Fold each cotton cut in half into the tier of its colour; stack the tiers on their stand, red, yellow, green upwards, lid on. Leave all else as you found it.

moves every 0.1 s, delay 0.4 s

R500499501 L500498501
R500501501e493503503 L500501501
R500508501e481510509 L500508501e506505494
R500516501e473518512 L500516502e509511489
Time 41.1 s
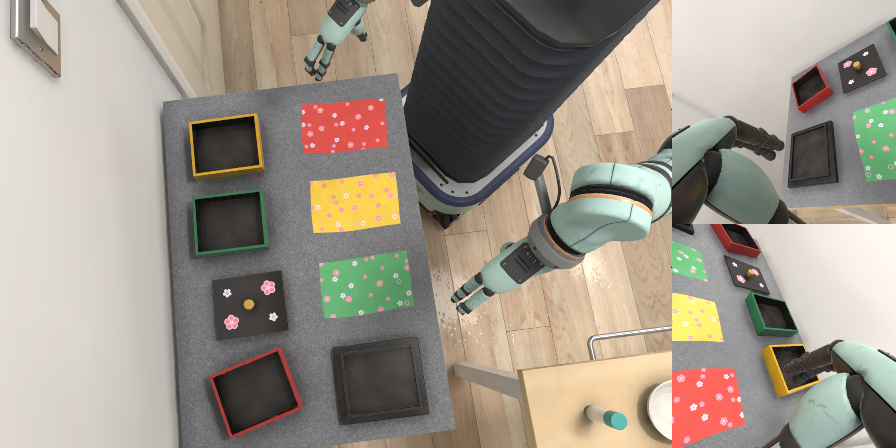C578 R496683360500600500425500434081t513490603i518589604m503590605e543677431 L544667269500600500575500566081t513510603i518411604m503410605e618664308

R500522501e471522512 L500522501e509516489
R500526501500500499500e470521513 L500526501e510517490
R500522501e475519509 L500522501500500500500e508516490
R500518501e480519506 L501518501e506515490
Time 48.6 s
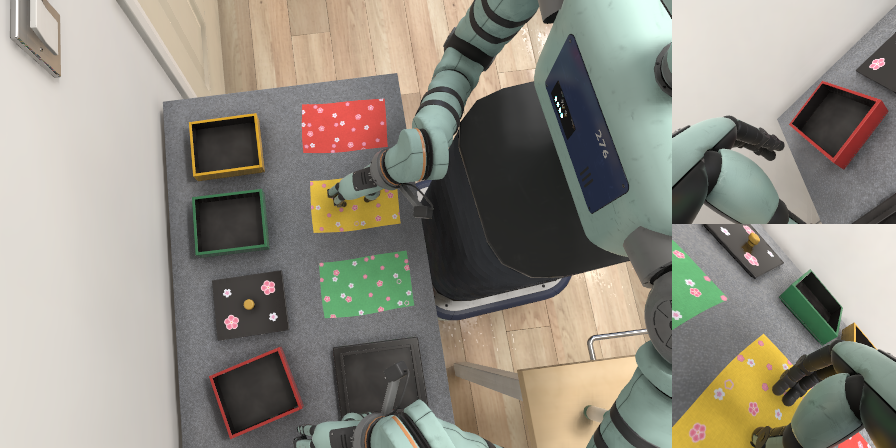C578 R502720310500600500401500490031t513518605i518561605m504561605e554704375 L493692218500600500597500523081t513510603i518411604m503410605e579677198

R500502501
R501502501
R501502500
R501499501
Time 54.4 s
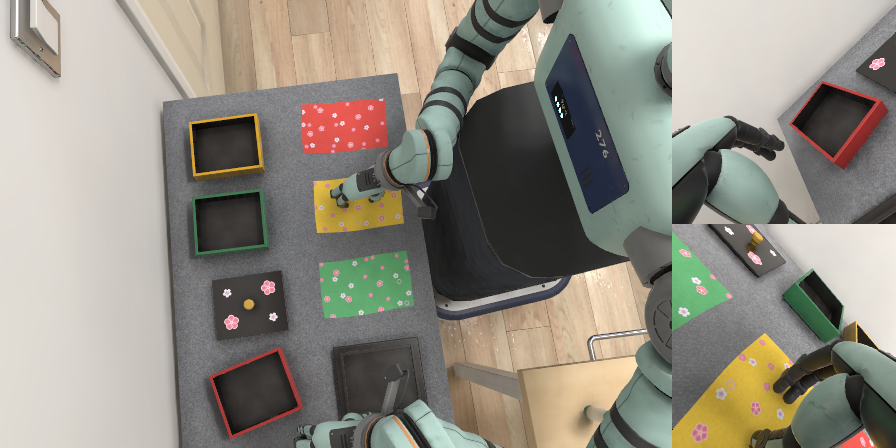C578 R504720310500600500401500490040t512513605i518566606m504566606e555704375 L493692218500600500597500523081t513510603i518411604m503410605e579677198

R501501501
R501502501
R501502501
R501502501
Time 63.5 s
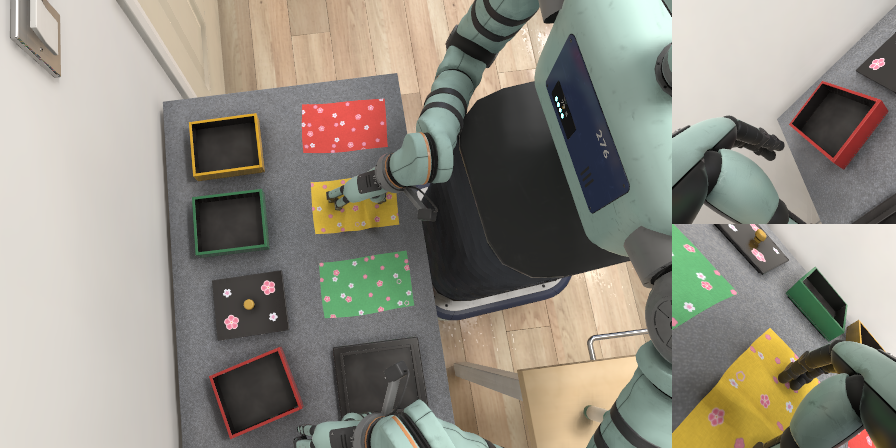C578 R504722309499600500401499490064t513502605i518577606m503580605e555704376 L493692218500600500597500523081t513510603i518411604m503410605e579677198

R501495501499500499500
R500496501t500501499i500497500m500497500
R499498501t500503499i500495500m500495500
R498499501i500494500m500495500
R497499501t500506500i500494500m500495500
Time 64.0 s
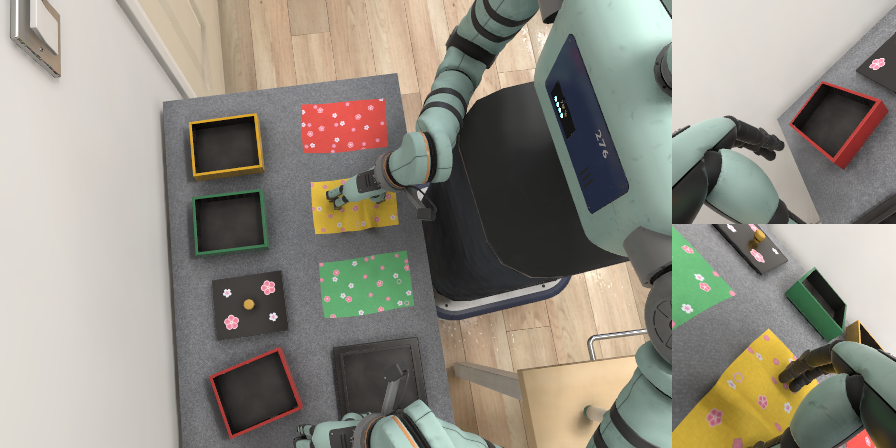C578 R504721309500600500401500490062t513503605i518577605m503578605e555704376 L493692218500600500597500523081t513510603i518411604m503410605e579677198

R497499502t500506500i500494500m500495500
Rm500495500
R500498501m500495500
Rt500504500i500497500m500499500
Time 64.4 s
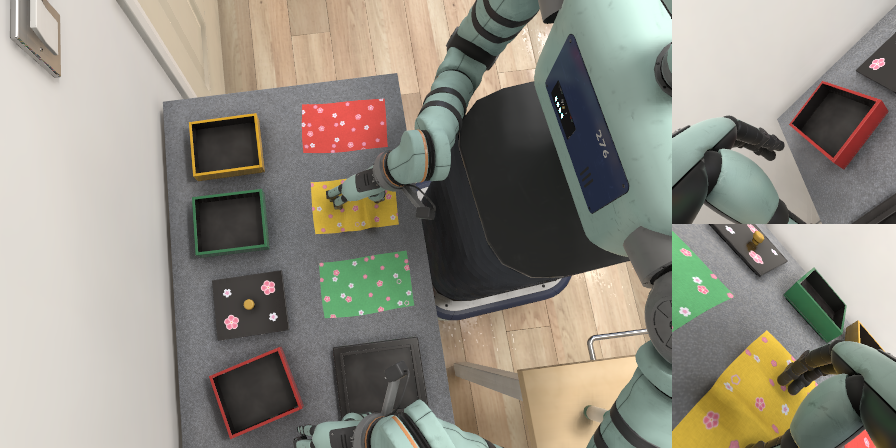C578 R503720309501600499401501490055t513505604i518573605m503574605e555704375 L493692218500600500597500523081t513510603i518411604m503410605e579677198

R500499501t500501500i500499500m500499500
R500500501t500504500i500497500m500499500
R501501500t500499500i500501500
R501502500
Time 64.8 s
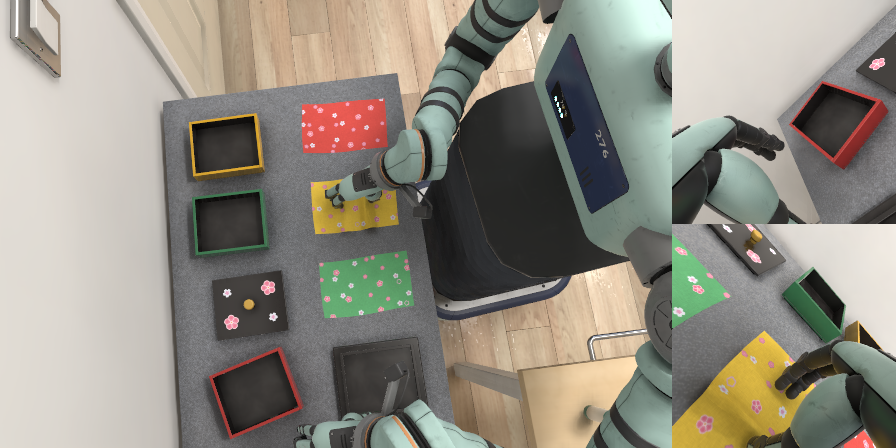C578 R502720310501600499401500490044t513511604i518567605m504569605e555704375 L493692218500600500597500523081t513510603i518411604m503410605e579677198

R500502501
hold
hold
hold
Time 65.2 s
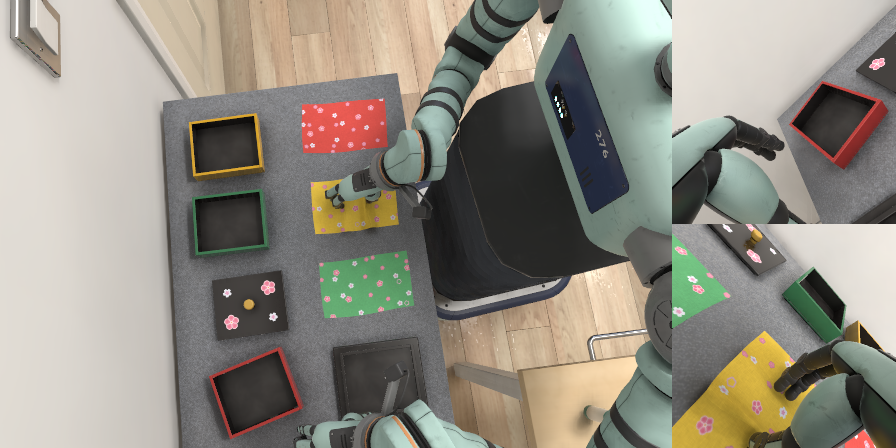C578 R502721309501600499401500490040t513514604i518565605m504567605e555704376 L493692218500600500597500523081t513510603i518411604m503410605e579677198

R501500501
R502501501
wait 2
Rm500499501
hold
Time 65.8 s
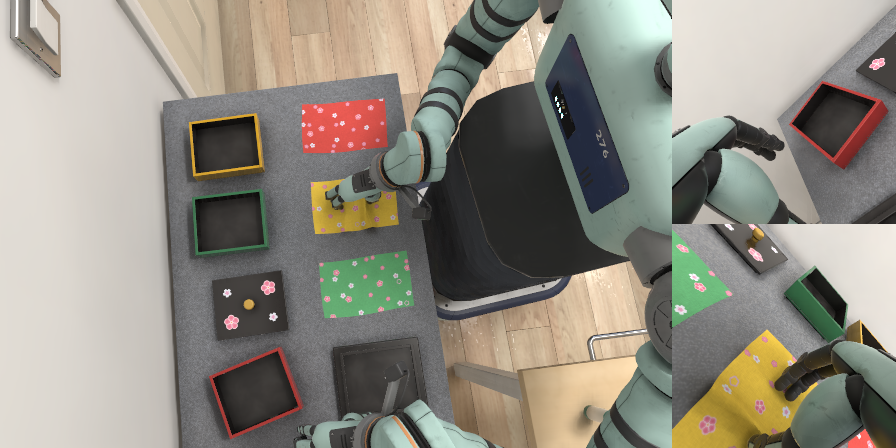C578 R502722309500600499401500490042t513512604i518567605m504567605e555704376 L493692218500600500597500523081t513510603i518411604m503410605e579677198

R501501501
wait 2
Rt500502500i500499500m500499500
Rt500508500i500495500m500497500
R501500501t501513498i500492499m500496499
Rt501513498i500491499m500495499
R501501501t501512498i500491499m500493499
Rt500505500i500495500m500495500
Rt499500501i500497500
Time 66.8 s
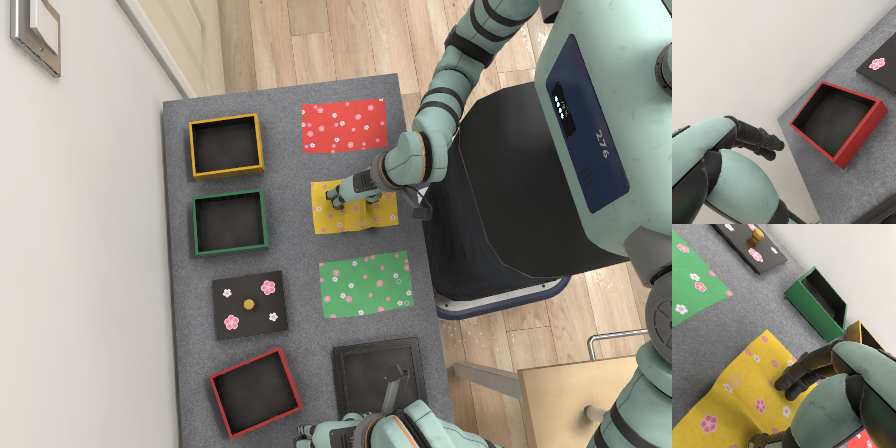C578 R502722309500600499401500490041t513513604i518566605m504567605e554704376 L493692218500600500597500523081t513510603i518411604m503410605e579677198

Rt499497501
Rt499496501
Rt500495501i500499500m500501501
Rt500493501i500501500m500502501
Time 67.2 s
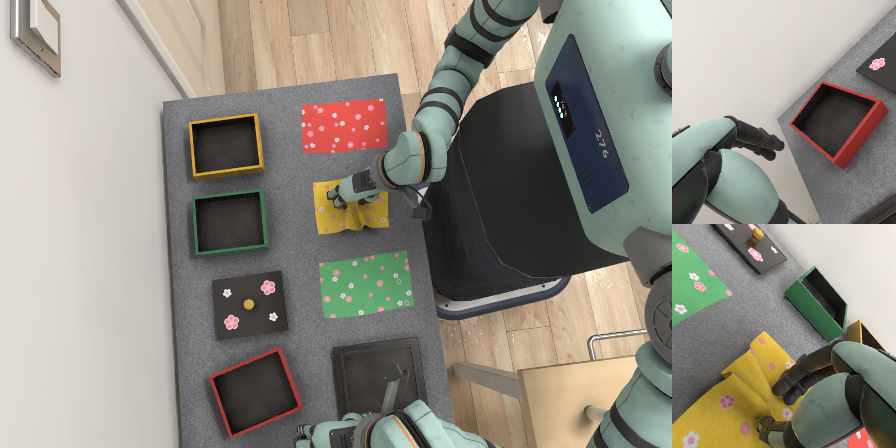C578 R502722309500600499400500490021t514527602i518560605m504561604e554704376 L493692218500600500597500523081t513510603i518411604m503410605e579677198

Rt500493501i500502501
Rt500493500i500502500m500502500
R501500501m500502500
Rt499497500i499500500m500501500
Rm500500501
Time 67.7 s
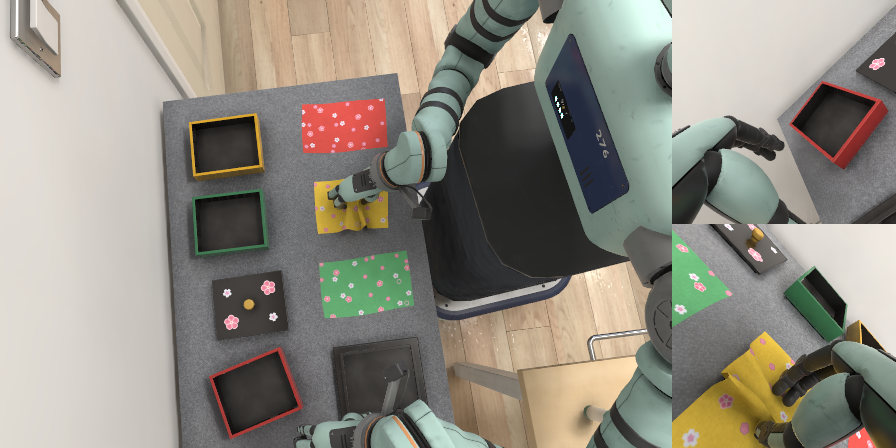C578 R502722309500600499400500490026t513522604i518561605m504560605e555704376 L493692218500600500597500523081t513510603i518411604m503410605e579677198

Ri500501500m500501500
R501501501t501507499i500497499m500499500
Rt501514497i500492498m500497499
Rt502517496i500490498m500495499
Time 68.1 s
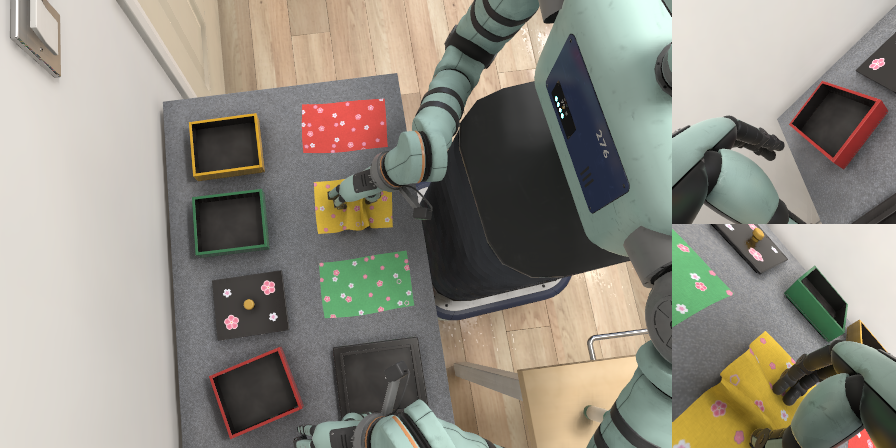C578 R503722309500600499401500490033t512516604i517561605m504561605e555704376 L493692218500600500597500523081t513510603i518411604m503410605e579677198

Rt501514497
R501500501i500495499m500494499
Rt500505500i500496500m500494500
Rt500501500i500498500
Rt500498501i500500501
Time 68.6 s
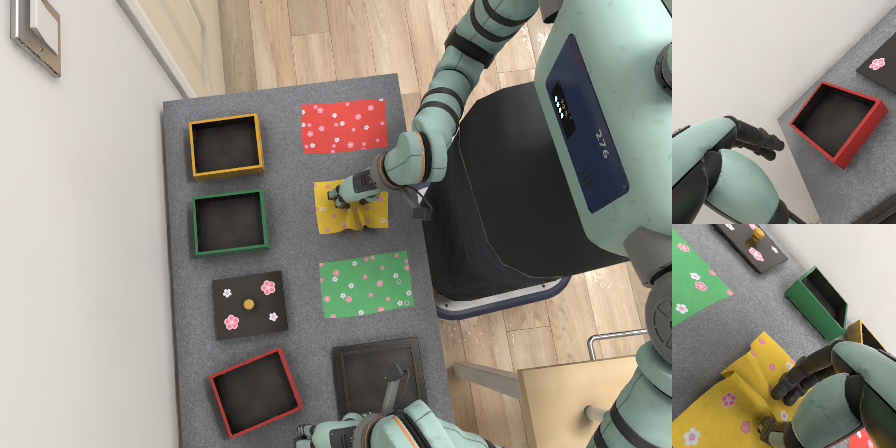C578 R502722309500600499401500490015t514529602i518554603m504560604e555704376 L493692218500600500597500523081t513510603i518411604m503410605e579677198

Rt499496502
Rt499495502i500502501
Rt499495502i500502501m500499501
Ri500502501
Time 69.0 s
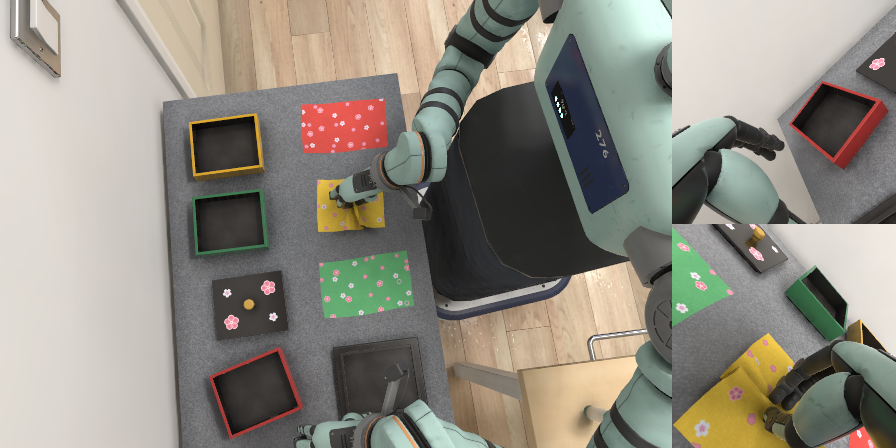C578 R503722309500600499401500490006t514534601i518550603m504556604e555704376 L493692218500600500597500523081t513510603i518411604m503410605e579677198

Rt500497501i500502501
hold
Rt500498500
Rt500497500i500502500
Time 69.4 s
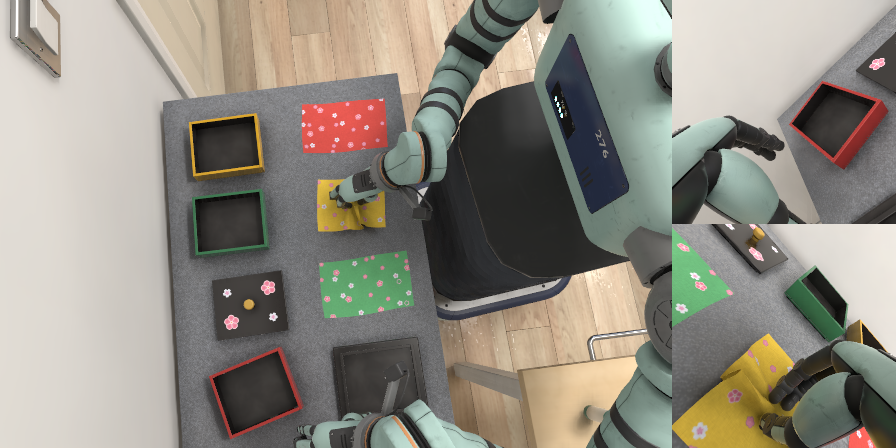C578 R502722309500600499401500490012t513528603i518552604m504555605e555704376 L493692218500600500597500523081t513510603i518411604m503410605e579677198

R501500501t500499500m500501500
Rt500505500i500498500m500499500
Rt501512497i500493498m500497499
Rt501515495i500491497m500495498
Rt501512496
Ri500496499m500496499
hold
Ri499495499
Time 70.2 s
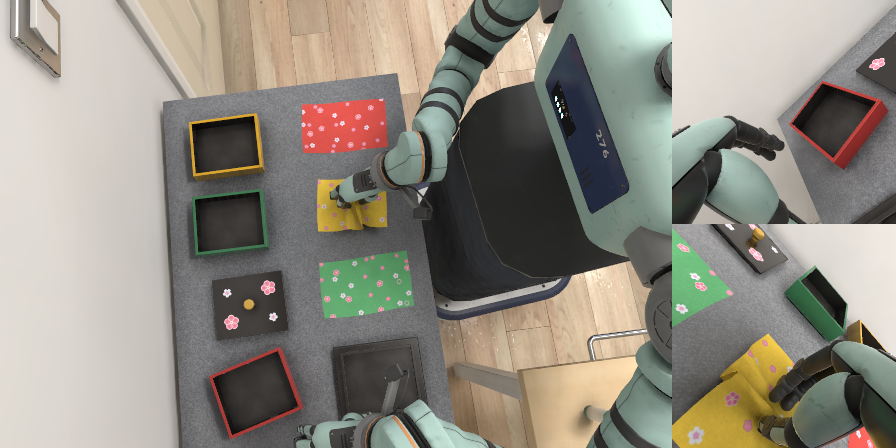C578 R503722309500600499401500490011t513530603i518551605m504555605e555704376 L493692218500600500597500523081t513510603i518411604m503410605e579677198

R500500501t501506498m500498501
Ri499494498m500498500
R501500501
Rt501505499i500495499m500499500
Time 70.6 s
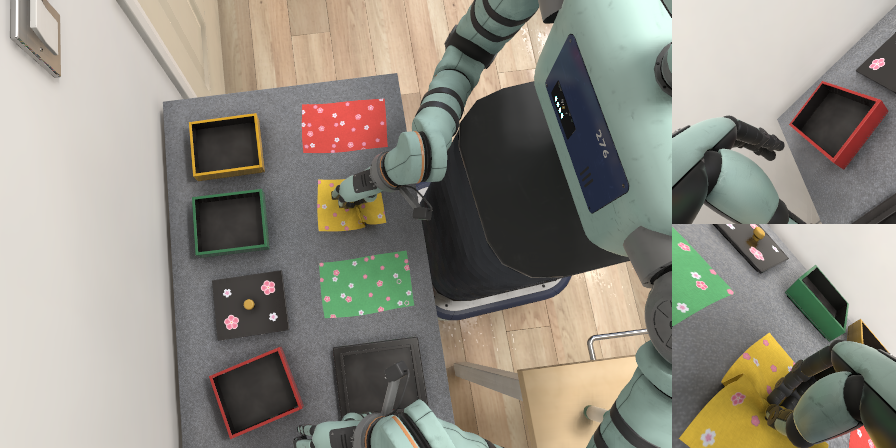C578 R503722309500600499401500490000t513537602i517547603m504550603e555704376 L493692218500600500597500523081t513510603i518411604m503410605e579677198

Rt501507497i500494498m500499500
Rt501508497i500493498m500499500
Rm500498500
hold
Rt501509497i500492498
Ri500492497
Rm500499499
Rt502510496i499492497m500498499
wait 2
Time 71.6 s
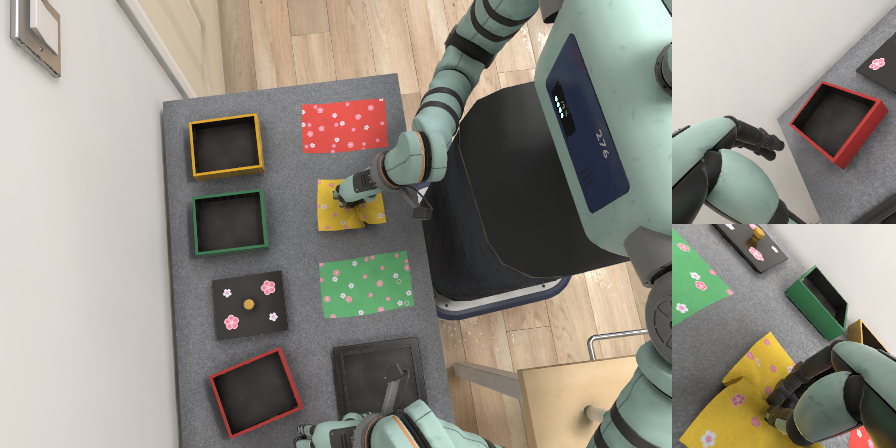C578 R503722310500600499400500490000t513537602i517547604m504547604e555704376 L493692218500600500597500523081t513510603i518411604m503410605e579677198

hold
R501498501i500491497
R501497501t502510496
R500493501
R500489502
R501487501
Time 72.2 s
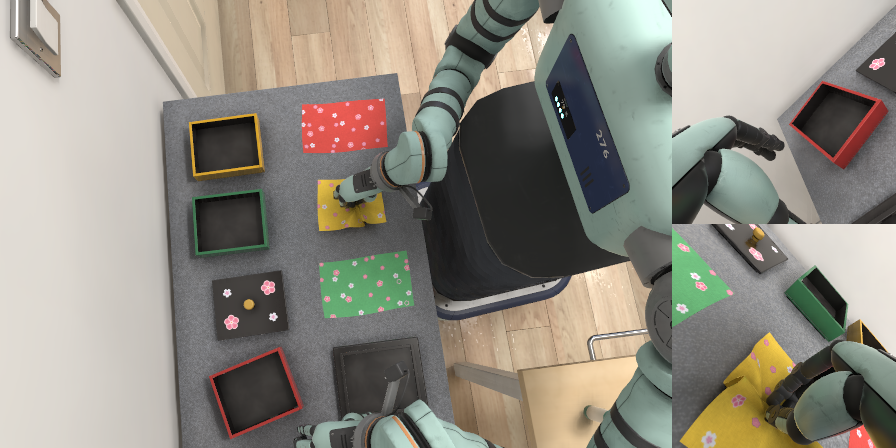C578 R503722309500600499400500490000t513537602i517547604m504546603e555704376 L493692218500600500597500523081t513510603i518411604m503410605e579677198

R501486501
R501485501
R501485501
R501486501
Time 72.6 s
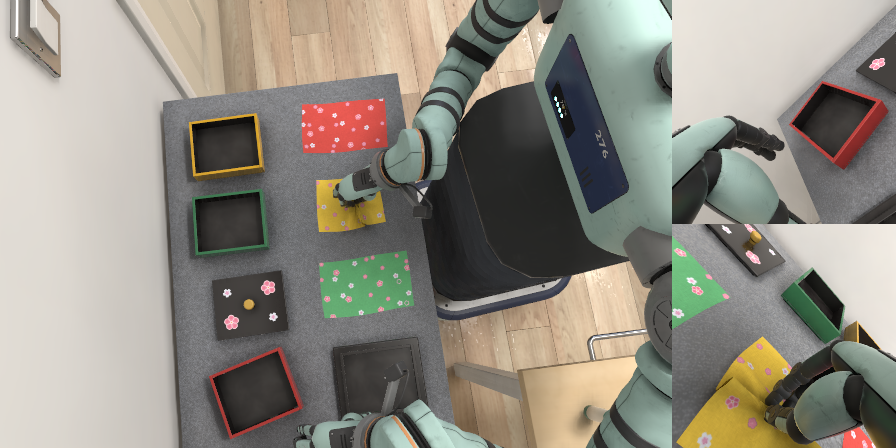C578 R502719310501600499401500490000t513537603i518546605m504546603e555704375 L493692218500600500597500523081t513510603i518411604m503410605e579677198

R501485501e499500491
R500485501
R500485500
R501485500
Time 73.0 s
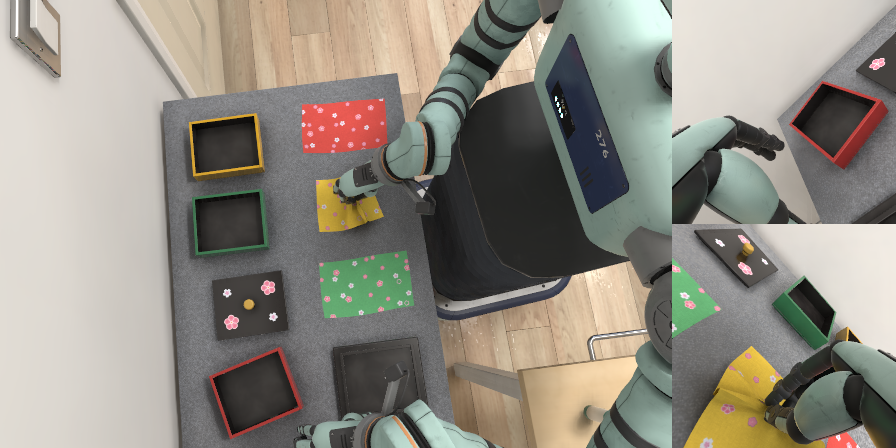C578 R503714310501600499401501490000t513537603i518546605m504546603e557704371 L493692218500600500597500523081t513510603i518411604m503410605e579677198

R501485501
R500485501501500501500e498498489
R500485500e494498490
R500486500e495498491
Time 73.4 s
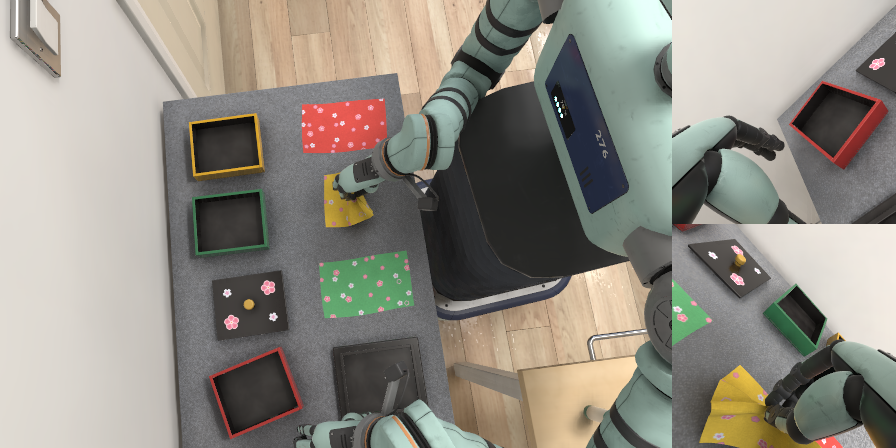C578 R503707310501600499401501490000t513537603i518546605m504546603e557704366 L493692218500600500597500523081t513510603i518411604m503410605e579678198

R501489501e496498493
R501492502e496499496
R501494502e495500498
Re496499500
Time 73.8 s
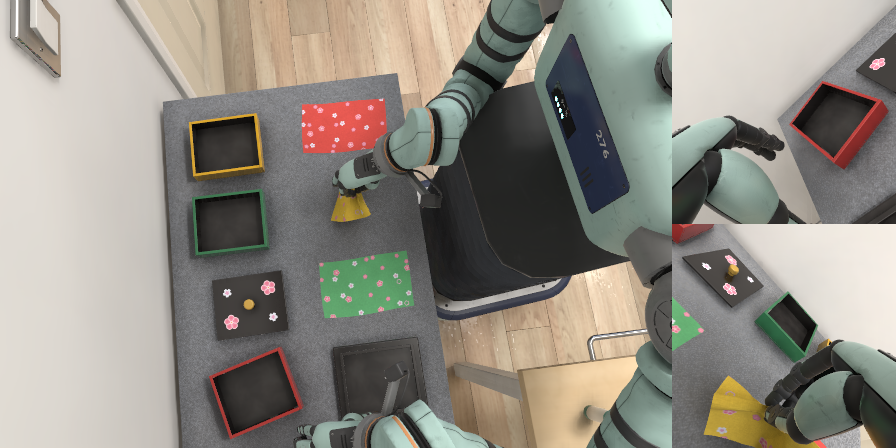C578 R502701310500600500401500490000t513537603i518546605m504546603e557703361 L493692218500600500597500523081t513510603i518411604m503410605e579677198

hold
hold
hold
hold
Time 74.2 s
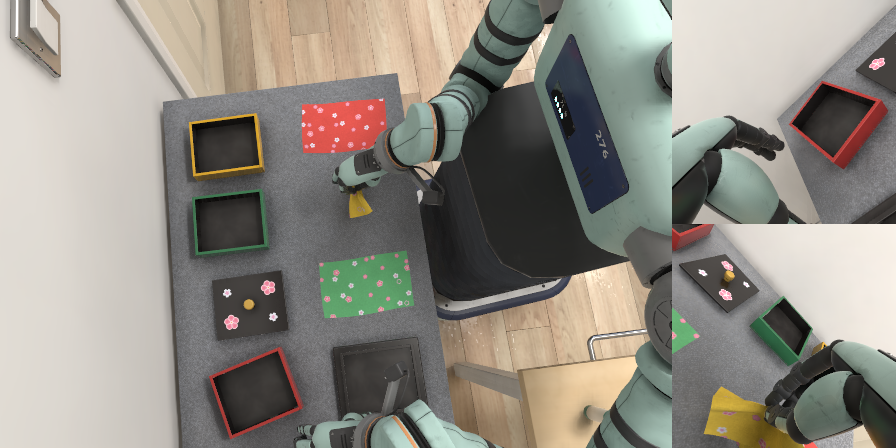C578 R503698310500600500401500490000t513537603i518546605m504546603e555703359 L493692218500600500597500523081t513510603i518411604m503410605e579678198

hold
hold
hold
hold
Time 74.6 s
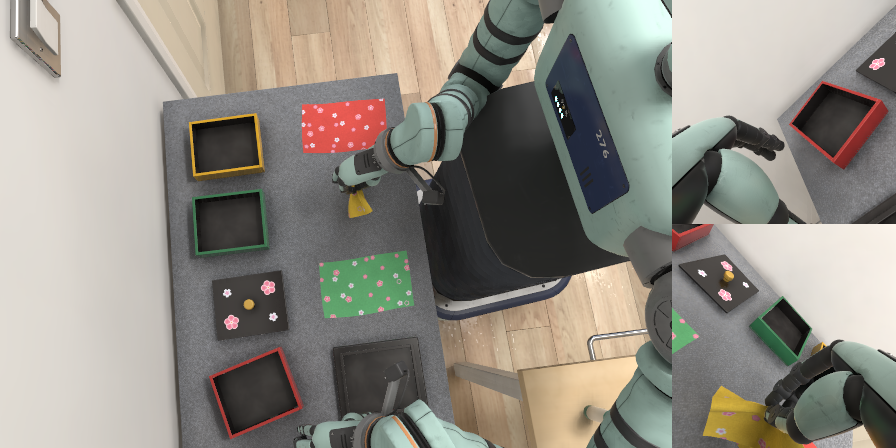C578 R503698310500600500401500490000t513537603i518546605m504546603e555703359 L493692218500600500597500523081t513510603i518411604m503410605e579677198

hold
R499498503500498500500
R497498505500496500500e491500508
R493497509499494500500e484500516
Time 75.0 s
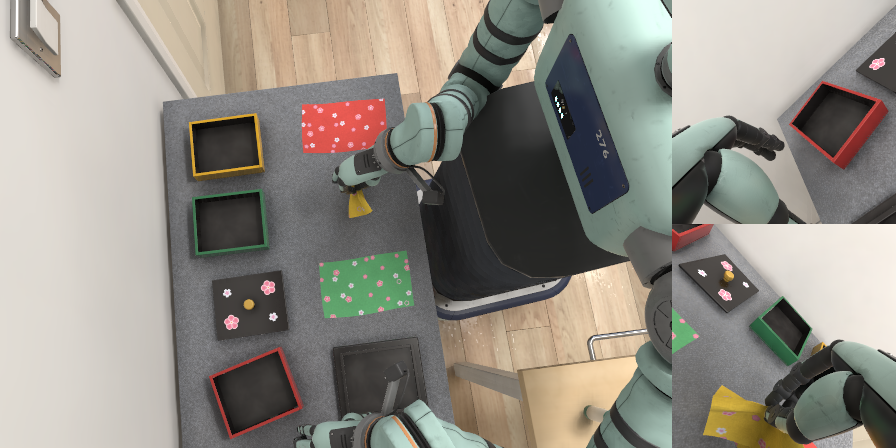C578 R503698310500600500401500490000t513537603i518546605m504546603e555703359 L493692218500600500597500523081t513510603i518411604m503410605e579677198

R490496513499491500500e482499520
R488496516500489500500e481498524
R486496517500488500500e477495531
R485496518500487500500e473491537
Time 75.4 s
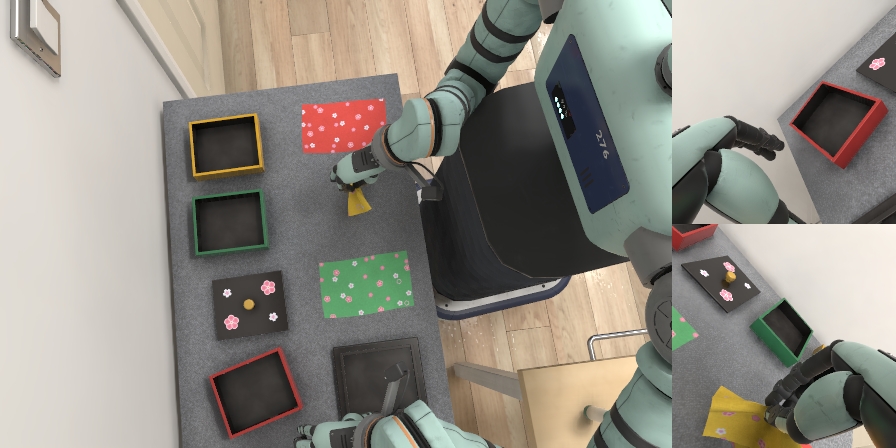C578 R501697311500600500401500486000t513537603i518546605m504546603e554703360 L493692218500600500597500523081t513510603i518411604m503410605e579677198

R486496519500486500500e476489538
R486496519500486500500e481489534
R485496518500487500500e486489531
R485497517499487500500
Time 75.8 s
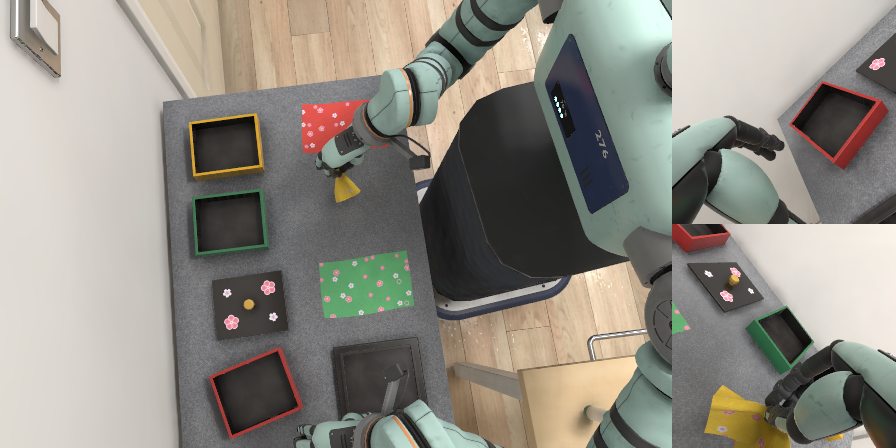C578 R494696319500600500406500466000t513537603i518546605m504546603e542701376 L493692218500600500597500523081t513510603i518411604m503410605e579677198

R485497517499487500500
R486498518500487500500
R486498518500487500500
R485498518500487500500
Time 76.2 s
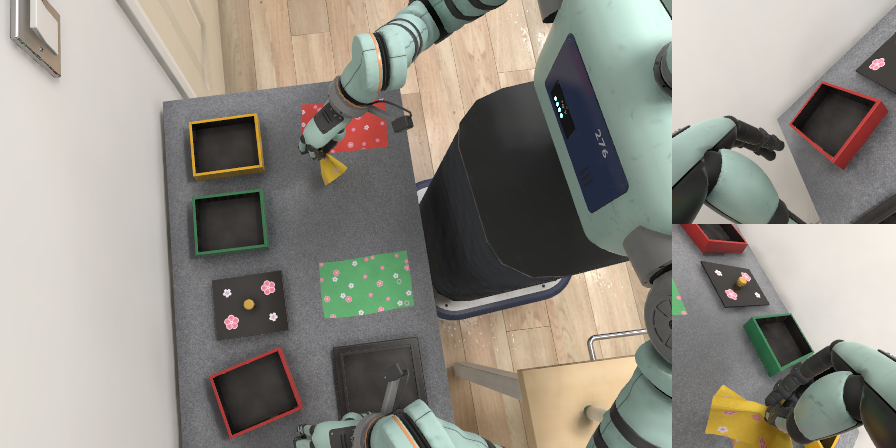C578 R488695326500600500414500449000t513537603i518546605m504546603e536697387 L493692218500600500597500523081t513510603i518411604m503410605e579677198

R485498518500487500500
R485498518500487500500
R485498517500487500500e495494508
R485498516500487500500
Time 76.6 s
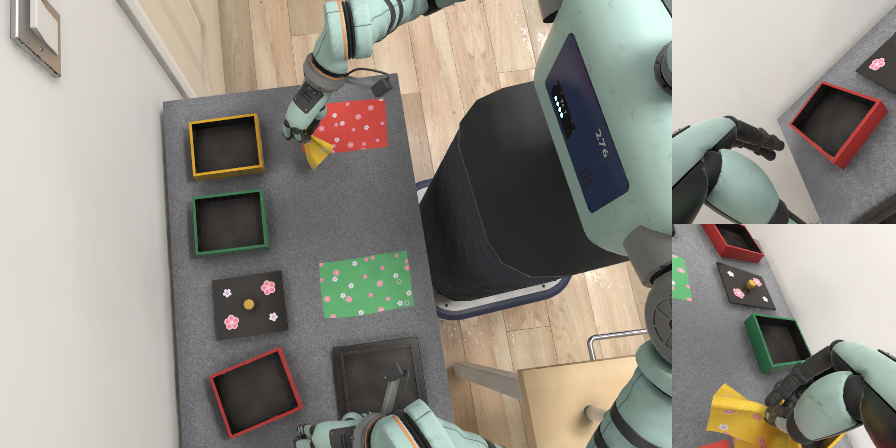C578 R482695333500600500426500433000t513537603i518546605m504546603e534692398 L493692218500600500597500523081t513510603i518411604m503410605e579677198

R485498516500487500500
R485499517500487501500
R485499517500487501500
R484499515500487500500
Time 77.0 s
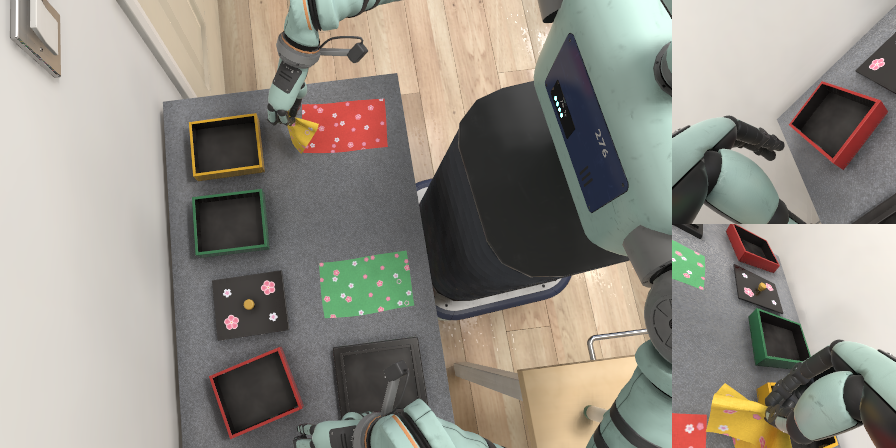C578 R475694341501600500442500419000t513537603i518546605m504546603e531688404 L493692219500600500597500523081t513510603i518411604m503410605e579677198

R481500514500487500500
R479501513500487500500e484492494
R478501512500487500500e482491491
R477501510500487501500e480489491
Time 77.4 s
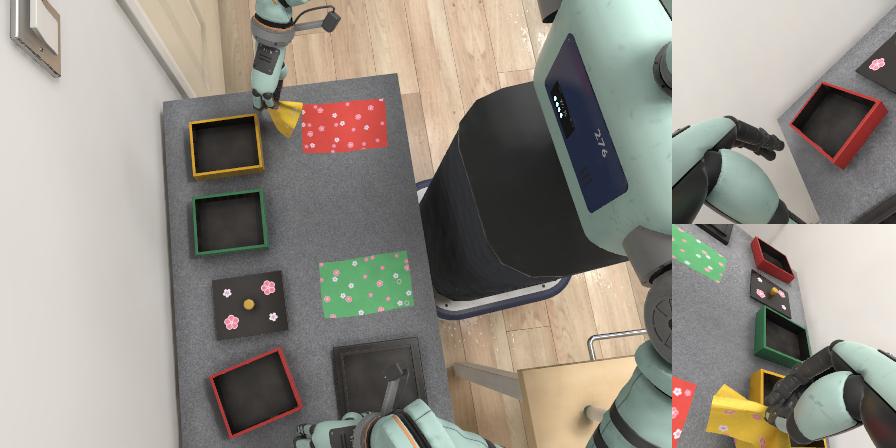C578 R466695349501600500462500407000t513537603i518546605m504546603e527683408 L493692219500600500597500523081t513510603i518411604m503410605e579678198

R477501509501487501500e479488490
R479502507501487500500e478487487
R480502505500487500500
R483503502500488501500
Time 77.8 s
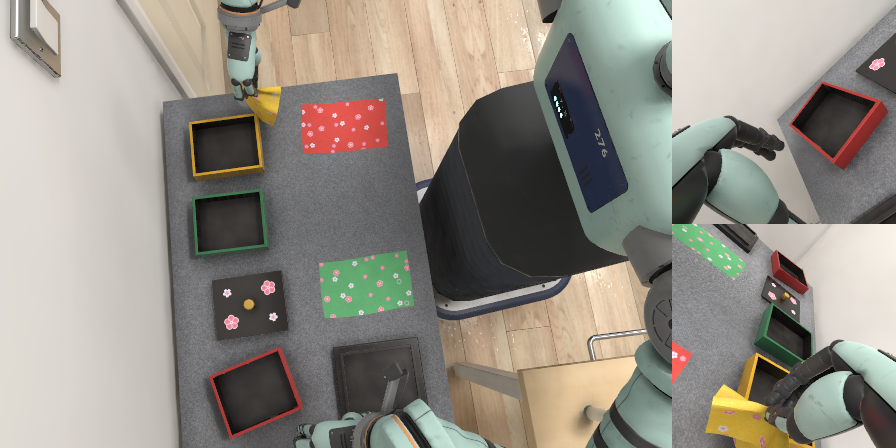C578 R456696354501600499482499402000t513537603i518546605m504546603e519678405 L493692219500600500597500523081t513510603i518411604m503410605e579677198

R486505500501489501500t502510496
R488509498501492501500
R490512497500494501500
R493510497500496501500i499491496
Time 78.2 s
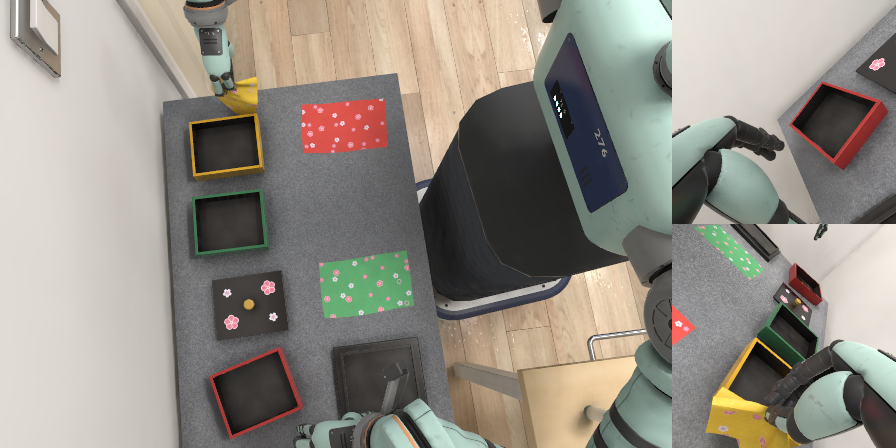C578 R447697357501600499500499400000t513537603i518546605m504546603e512674401 L493692219500600500597500523081t513510603i518411604m503410605e579677198

R496506497m500498500
R499502498
hold
R501498500500499500500
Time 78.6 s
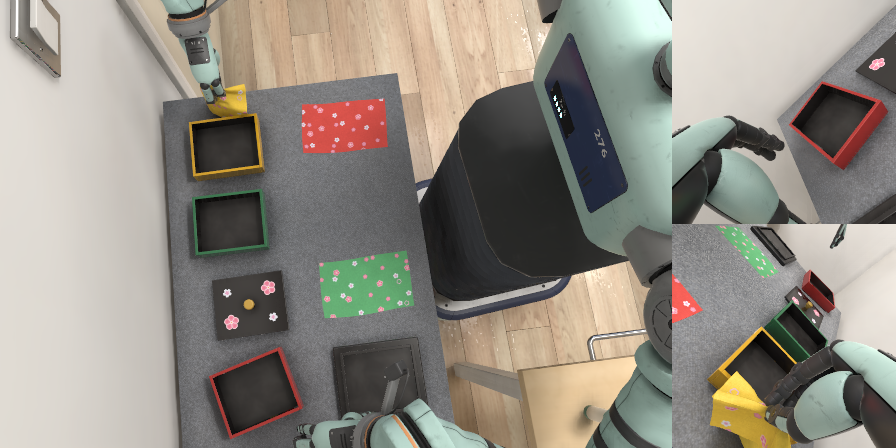C578 R442702356501600500513499401000t513537603i518546605m504546603e506671394 L493692219500600500597500523081t513510603i518411604m503410605e579677198

hold
Rt502511495
hold
hold
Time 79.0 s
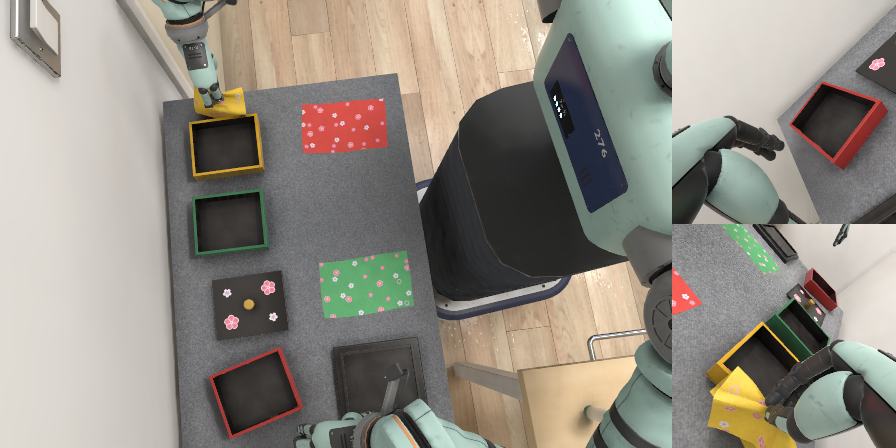C578 R441704355500600500513500401000t513537603i518546605m503545604e505671392 L493692219500600500597500523081t513510603i518411604m503410605e579677198

Rt502511496
hold
hold
Ri499490496
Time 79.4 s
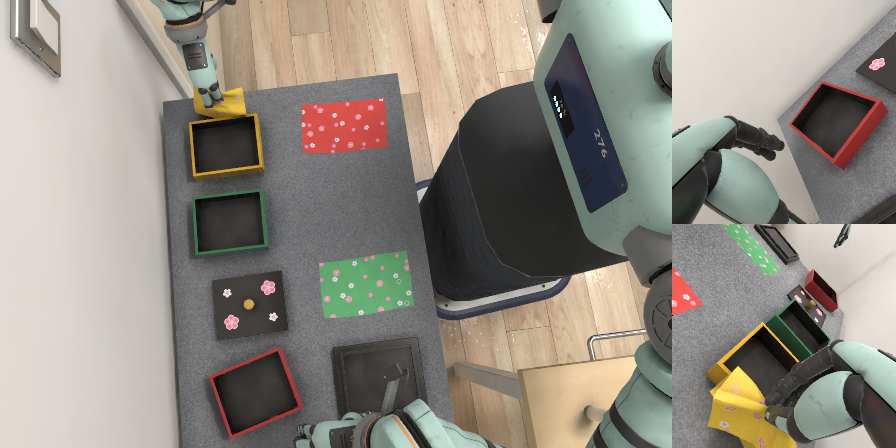C578 R441704355501600500514500401000t513538602i518546605m503545604e505670392 L493692219500600500597500523081t513510603i518411604m503410605e579677198

R501499499m500498499
R501501497
R501504495
R501505494
R501505493
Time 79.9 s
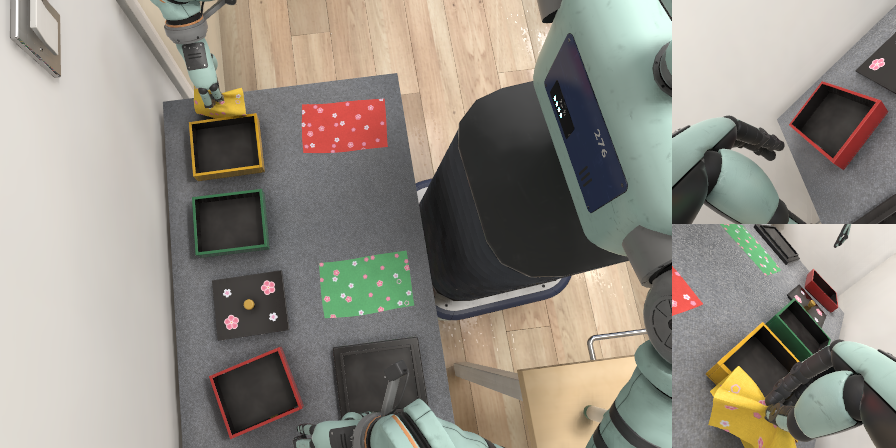C578 R441704355501600500514500401000t513538603i518547605m503546604e505670392 L493692219500600500597500523081t513510603i518411604m503410605e579677198

R502505492
R503505492500501501500
R502504493
R502502493
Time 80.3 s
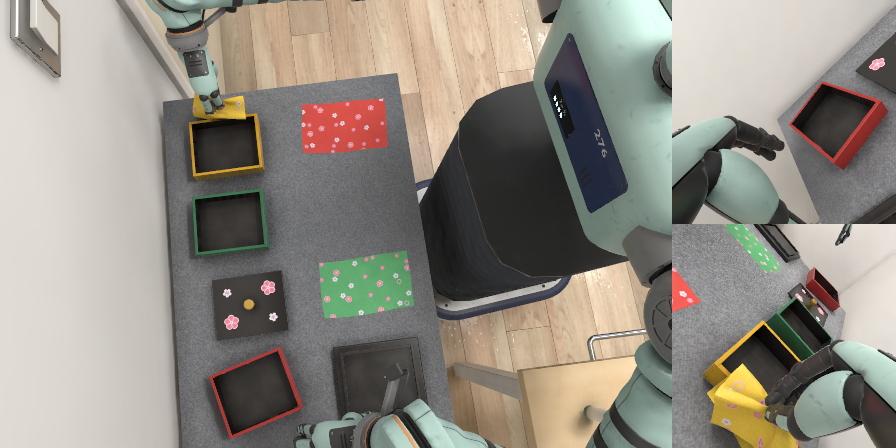C578 R441706352501600500514500401000t513538603i518547605m503546604e505671391 L493692218500600500597500523081t513510603i518411604m503410605e579677198

R502501492
R502501491
R502501491
R502501492
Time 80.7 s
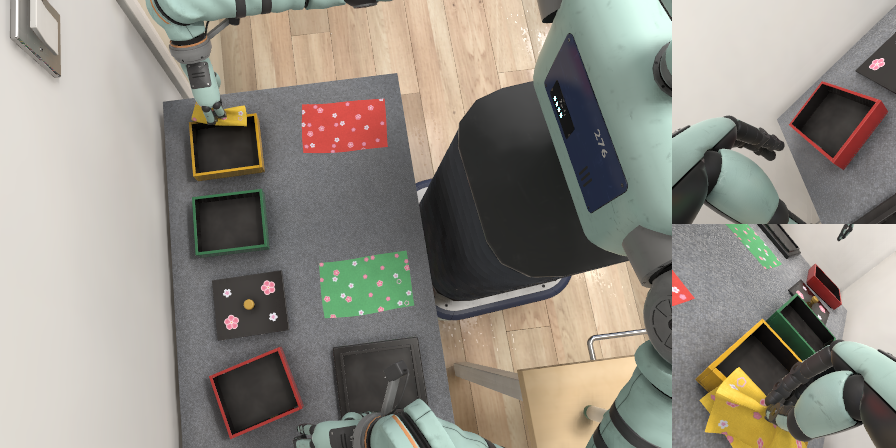C578 R441709348500600500513500401000t513538603i518547605m503546604e505673388 L493692219500600500597500523081t513510603i518411604m503410605e579677198

R503500491
R503500490
R503500491
R503500491
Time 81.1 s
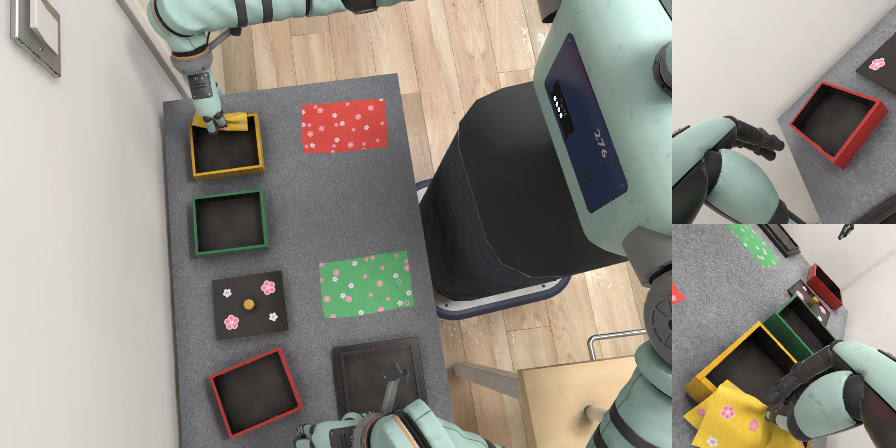C578 R442710345500600500513500401000t513538603i518547605m503546604e505674387 L493692218500600500597500523081t513510603i518411604m503410605e579677198

R502500490
R502499490
R502499491
R502499493
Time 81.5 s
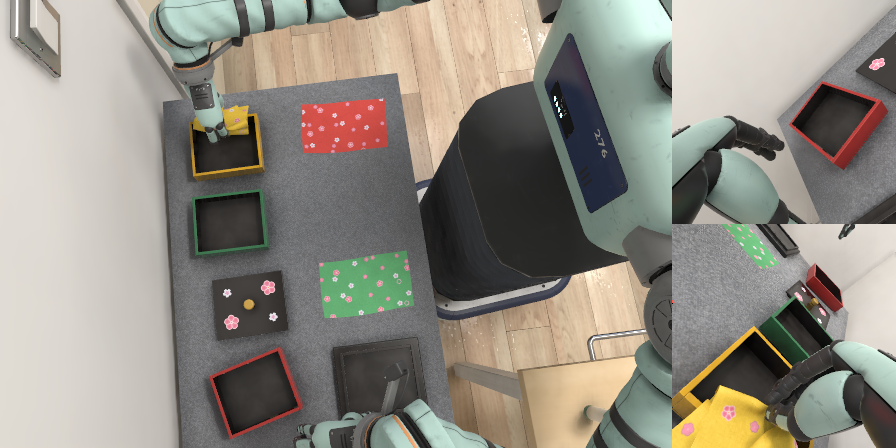C578 R442711340500600500513500401000t513538603i518547605m503546604e506674385 L493692218500600500597500523081t513510603i518411604m503410605e579677198

R502499496
R502499498
R502499499
hold
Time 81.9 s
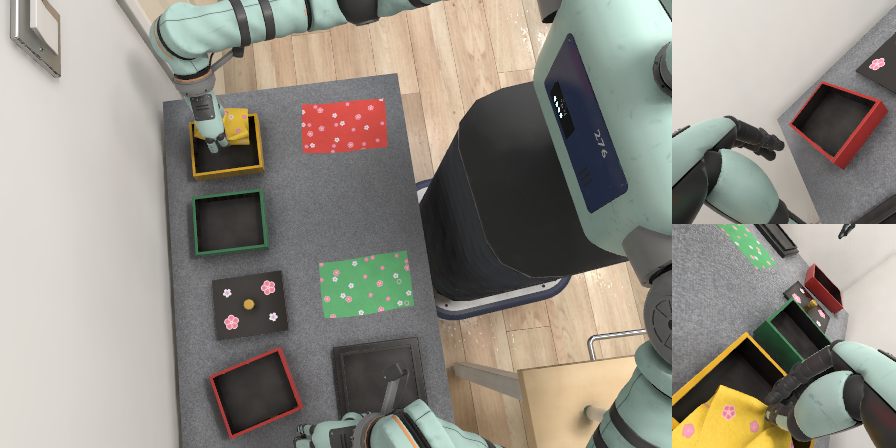C578 R443711336500600500513500401000t513538603i518547605m503546604e505675382 L493692218500600500597500523081t513510603i518411604m503410605e579677198

hold
hold
hold
R501498500
R501499499
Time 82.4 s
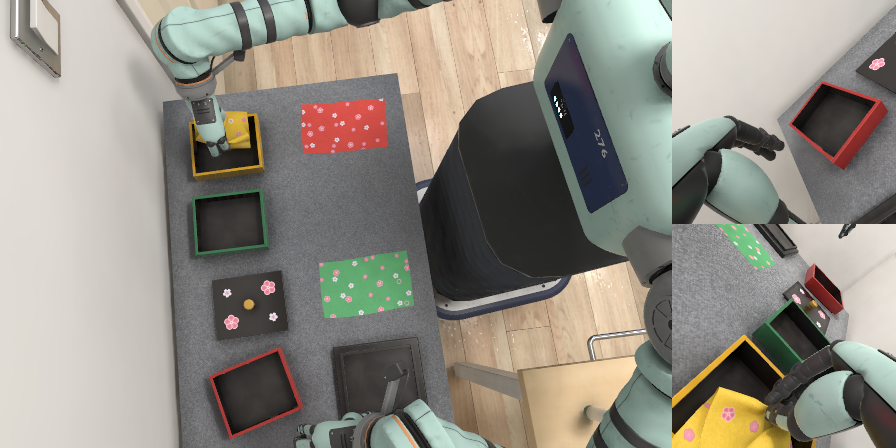C578 R443712335500600500513500401000t513538603i518547605m503546604e505675382 L493692218500600500597500523081t513510603i518411604m503410605e579677198

R502499497
R502500495
R503501494
R503501494
R502501495
R502500495
R503500494
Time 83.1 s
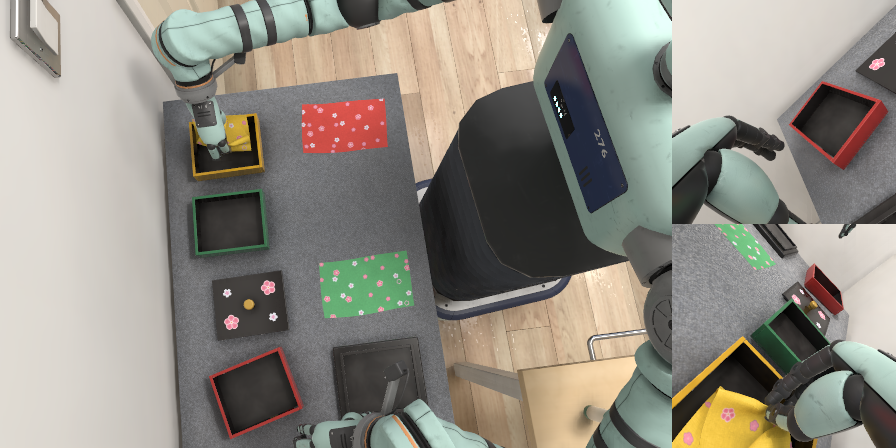C578 R443712333500600500513500401000t513538603i518547605m503546604e505675381 L493692218500600500597500523081t513510603i518411604m503410605e579677198

R503501493
R503501494500499499500
R502500496
R501499497
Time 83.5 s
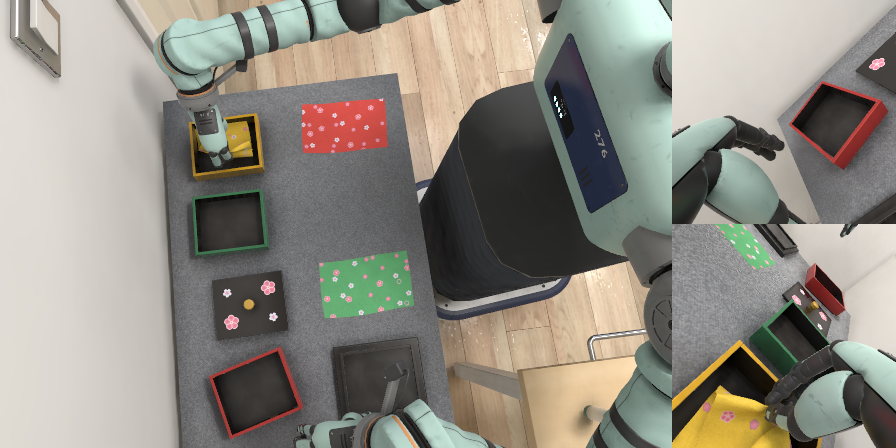C578 R444713330500600500513500401000t513538603i518547605m503546604e506676379 L493692218500600500597500523081t513510603i518411604m503410605e579677198

R501499498
hold
hold
R502499501500501501500
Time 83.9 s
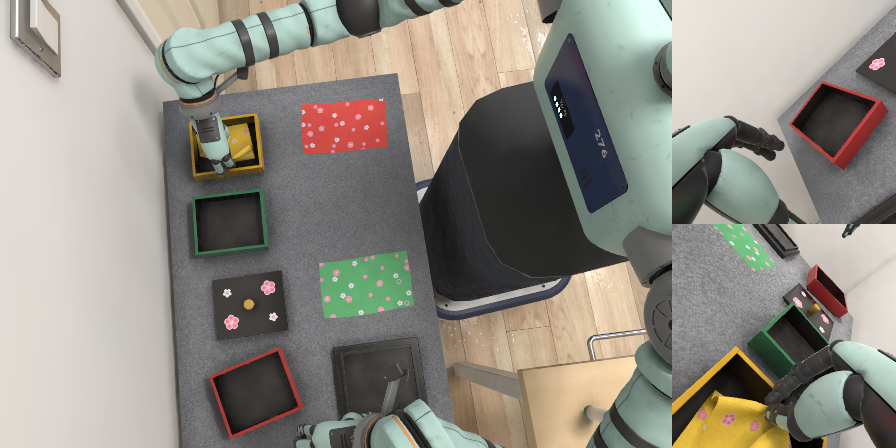C578 R445714328501600500514500401000t513538603i518547605m503546604e505676378 L493692218500600500597500523081t513510603i518411604m503410605e579677198

R502501502
R502501502
R502502502e502503496
Rt501506497i499492497m500499499
